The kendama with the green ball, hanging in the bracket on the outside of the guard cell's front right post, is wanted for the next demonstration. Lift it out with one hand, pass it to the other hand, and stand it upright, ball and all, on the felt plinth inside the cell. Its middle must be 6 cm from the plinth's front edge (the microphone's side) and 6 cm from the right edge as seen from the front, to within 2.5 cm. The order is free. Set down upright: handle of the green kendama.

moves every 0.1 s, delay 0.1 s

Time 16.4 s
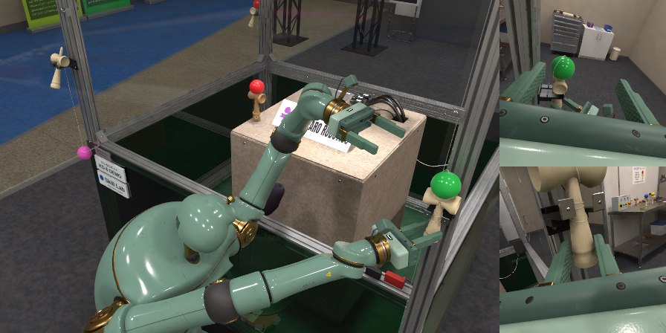C533 R605669444594486530530495405031e484693411 L575620460568509427427500432097e525668547

R487499485 L495504495501505500500
R486499483 L492508492503508501500
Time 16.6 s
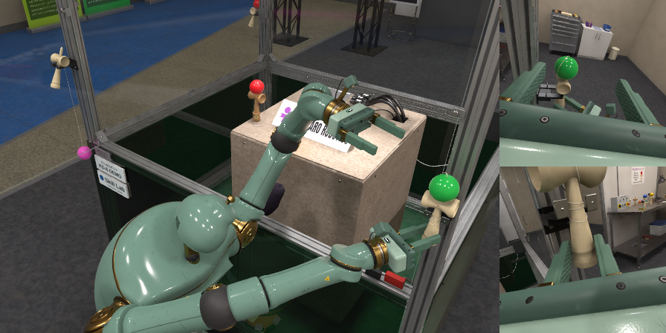C533 R602669441594485530530495405031e483692406 L574620459566509426425500433097e525668547

R484499483 L489512489505512501500
R480499483500498501500 L487515485506515501500
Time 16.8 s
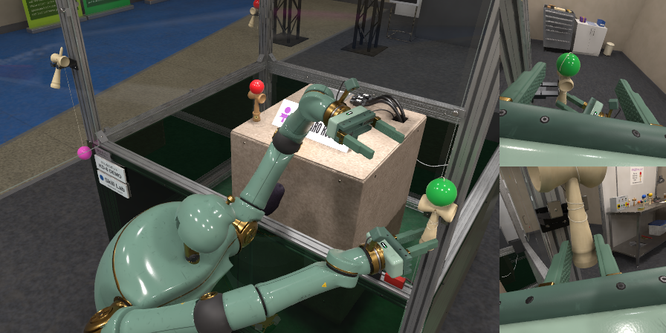C533 R599669437594485530530495405031e481690400 L573622457561512422421501438097e526669547

R476501484500495501500 L486517484506517502500
R469502488500491500500 L485518484506517502500
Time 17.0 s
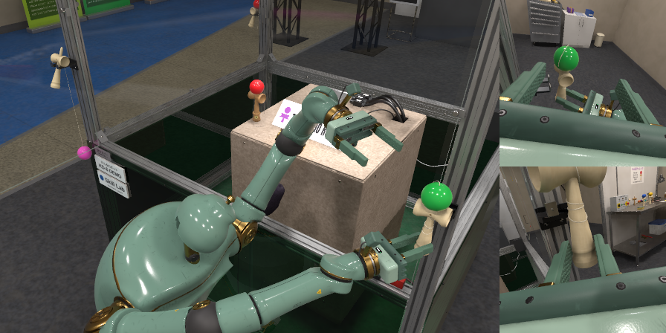C533 R595669433594486532531495405031e478689393 L570626453552516416415503448097e529671547

R464504493500489500500 L484518484506517502500
R461505496500487500500 L484518484507518502500
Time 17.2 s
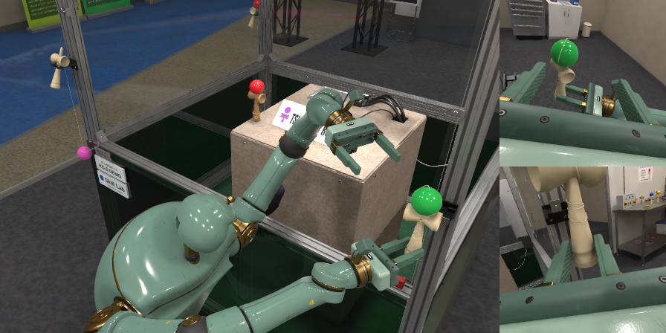C533 R588670431591486538538495407031e474690384 L567630450541521411409504459097e531672546

R460505496500486501500 L484517485507518502500
R460505496500486501500 L484517485506517502500
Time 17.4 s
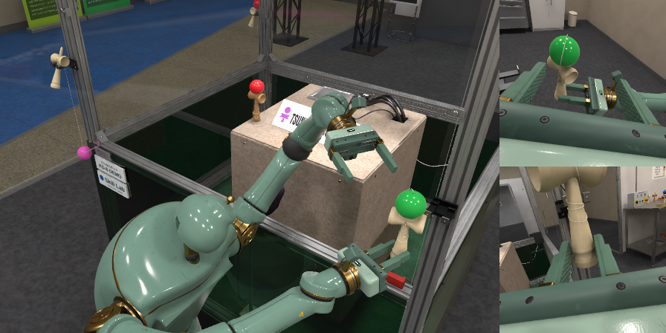C533 R580671430588486546546495411031e469691376 L564634446529526408404504472097e534673545

R460505496500486501500 L484517485506517502500
R460505496500486501500 L484517486506518502500
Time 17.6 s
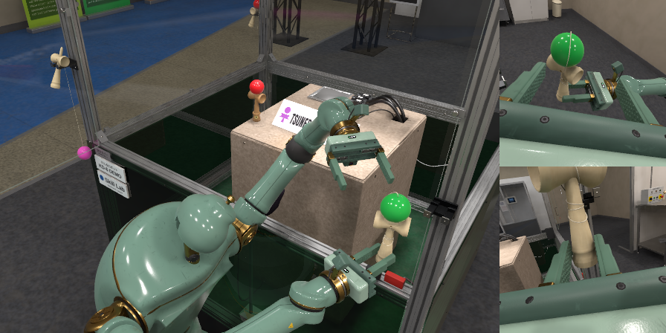C533 R571672429583486554554495416031e464693369 L561638443517530406401504484097e536674542

R461505496500487500500 L485518486506517502500e512505482
R467504497500488500500 L486516487506516502500e511505482
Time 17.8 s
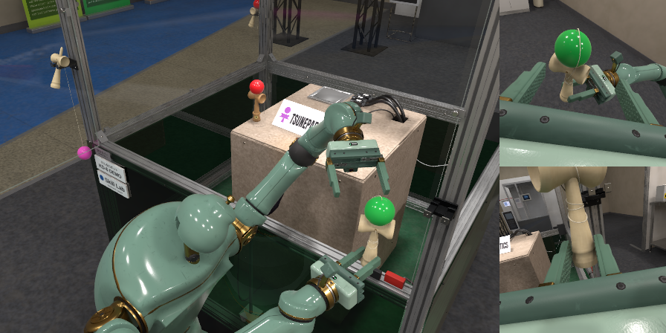C533 R563673428577487562562495422031e459695363 L558642440504535406400503497097e539675539

R473503497500490501500 L488514489506514502500
R481501499500493501500 L490509493504510501500
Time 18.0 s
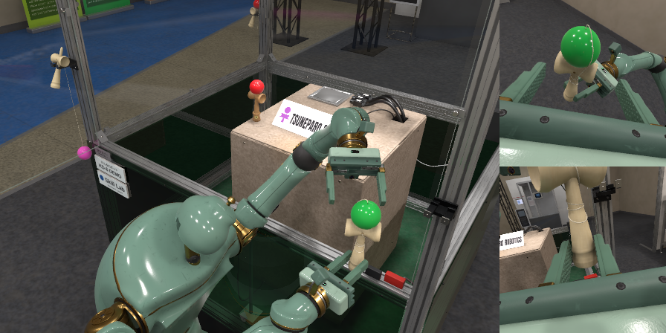C533 R557675426572486568568495427031e455698358 L556646437493539408400501508097e541676536

R487500500500496500500 L493505497502506501500
L497503499501503501500
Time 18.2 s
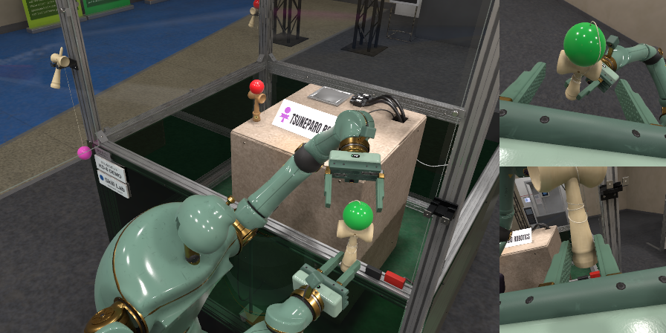C533 R553675426570487571571495429031e452698356 L553647435487541410401501515097e542676533

R498500500500499500500
R499499500
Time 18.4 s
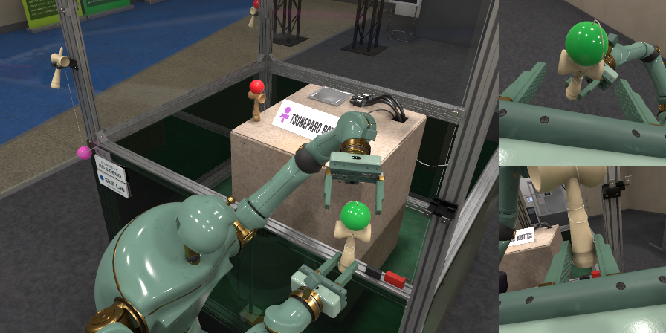C533 R552675426569487571572495430031e451699356 L553648435485542410401500516097e543676532

hold
L499499500
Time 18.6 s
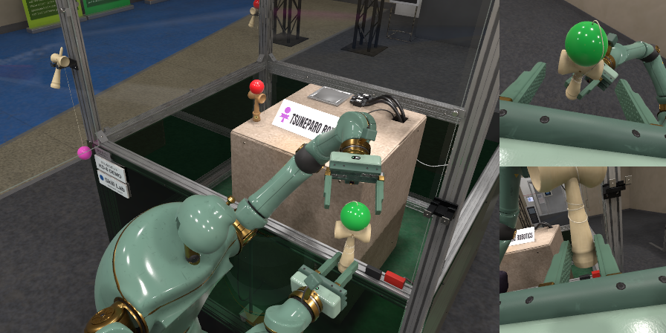C533 R552675426569487572572495430031e451699356 L553648435485542410401500516097e543676532

L499499499
L498502496
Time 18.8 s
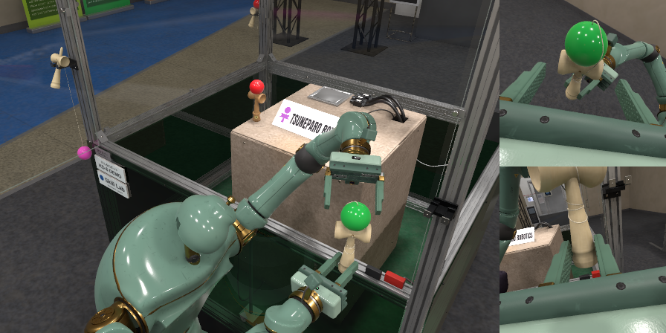C533 R552675426569487572572495430031e451699356 L553648435485542410401500516097e543676532

L498505491
L497509483
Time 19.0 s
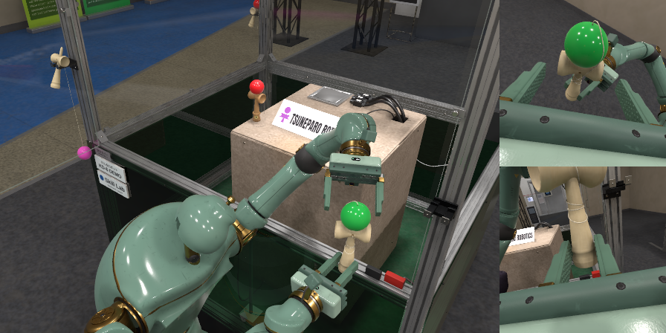C533 R552675426569487572572495430031e451699356 L553649434485542410401500516097e543676532

L496512477
L495513475
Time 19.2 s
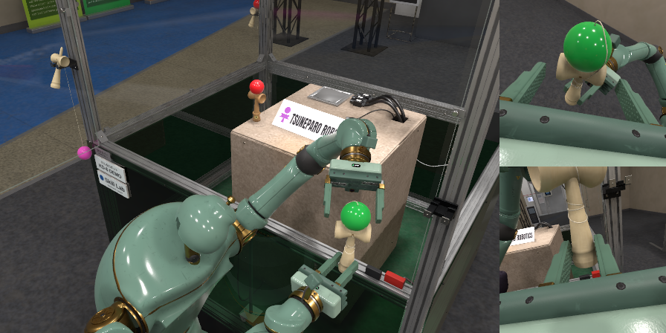C533 R552675426569487572572495430031e451699356 L553651429485542410401500516097e543676530

L495512476
L496509481
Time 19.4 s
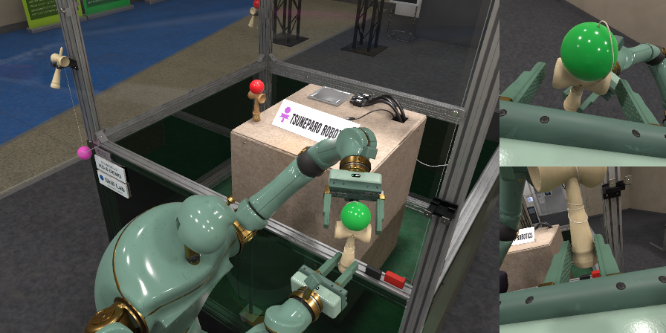C533 R552675426569487572572495430031e451699356 L552654424485542411401500516097e544677528

L497505487
L498502494
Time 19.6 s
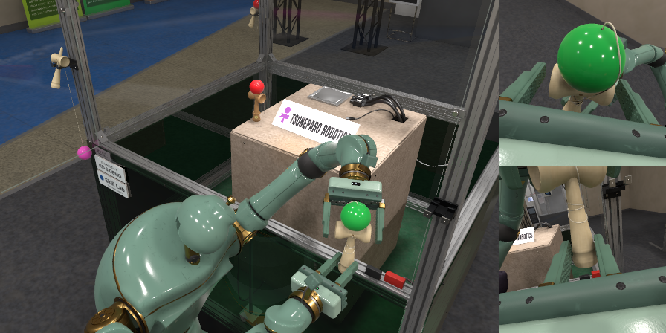C533 R552675426569487572572495430031e451699356 L551656420485542410401500516097e545677526

hold
hold
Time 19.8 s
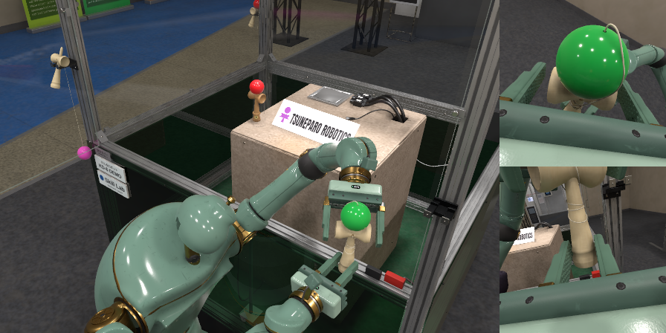C533 R552675426569487572572495431031e451699356 L551656419485542410401500516097e545676525

L499499501499499500460
L499499501499499500460
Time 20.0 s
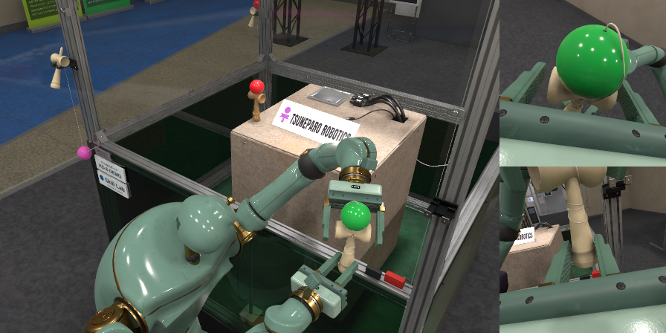C533 R552675426569487572572495431031e451699356 L551656419485542410401500516094e545676525

L499499501500500500460
L499499501500500500490
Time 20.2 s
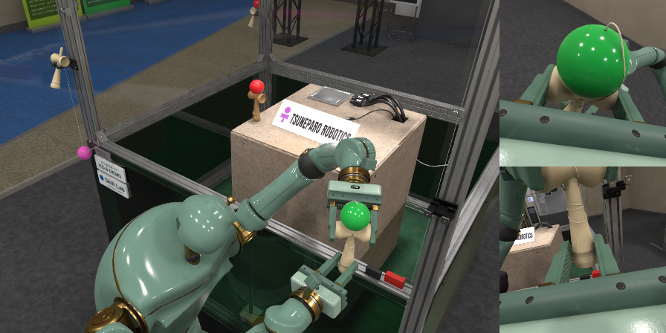C533 R552675426568487572572495431031e451699356 L551656419486541410401500515070e545677525

L499499501500500500490
L499499501500500500490
hold
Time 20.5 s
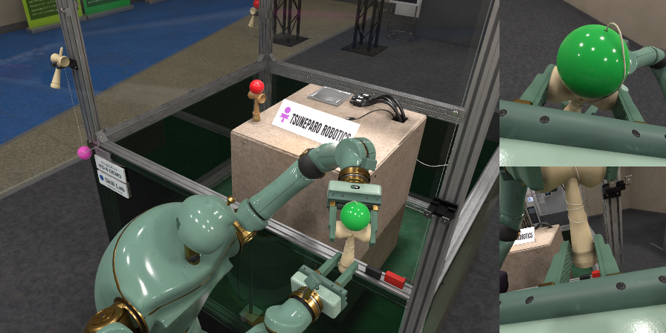C533 R552675426569487572572495431031e451699356 L551656419486541410401500515070e545677525

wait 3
R499499500500500500540
R499499500500500500540
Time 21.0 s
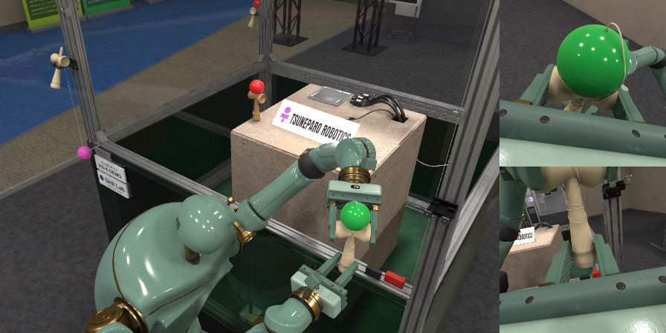C533 R552675426569487572572495431031e451699356 L551656419486541410401500515070e545677525

R499499501500500500535
hold
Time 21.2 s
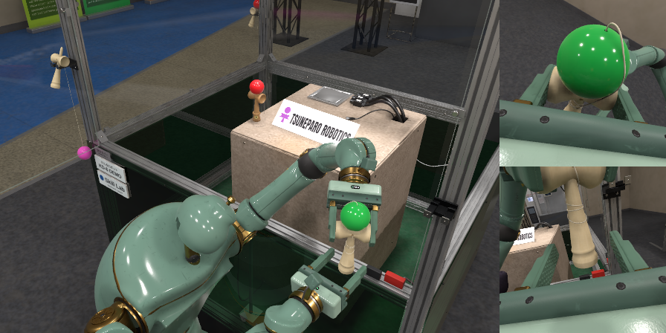C533 R552675426569487572572495430078e451699356 L551656419486541410401499515070e545677525

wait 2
R499500500
L499499500
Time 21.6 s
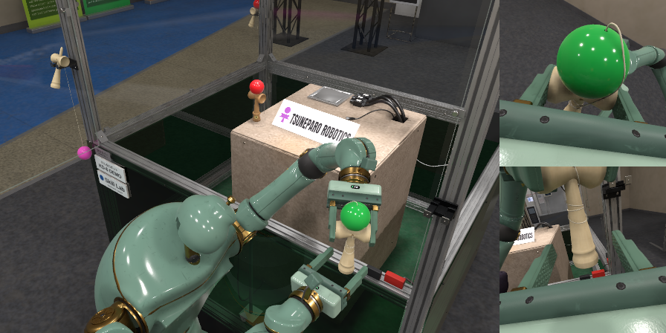C533 R552675426569487572572495430078e451699356 L551656419486541410401500515070e545677525

Re500497501
hold
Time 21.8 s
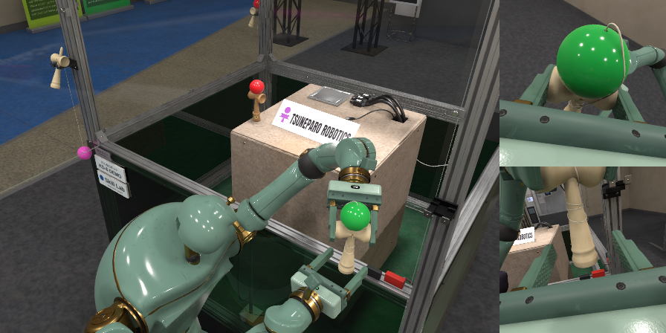C533 R552675426569487572572495430078e451699356 L551656419486541410401500515070e545677525

R499499501e499498501 L499499501e502498502
R500501501e500499501 Le502496503
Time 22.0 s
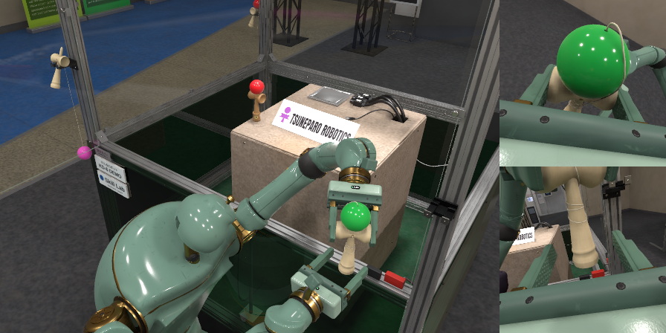C533 R552675426569487572572495430078e451698356 L551656419486541410401500515070e545676526

Re499498501 Le501494504
Re499498501 Le500493505
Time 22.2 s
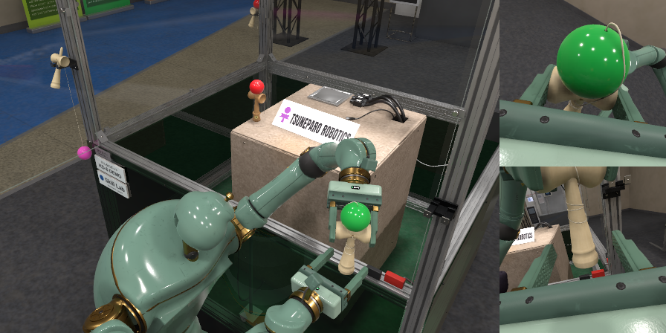C533 R552675426569487572572495430078e451698356 L551657419486541410401499515070e545675526

R499501500e498498501 L500501501e500492505
Re498497502 Le499491505
